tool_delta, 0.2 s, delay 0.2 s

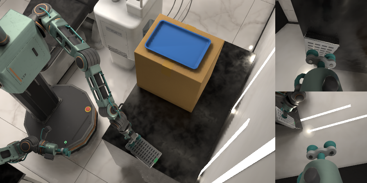R -366 1309 307, 98 0 -21, -1 -100 -1, 40. L -73 1529 419, 40 85 -33, 65 -1 76, 40. Camera 1587, -4 91 42, 100 4 0

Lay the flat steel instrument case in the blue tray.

R500500500 L505500509500500500500
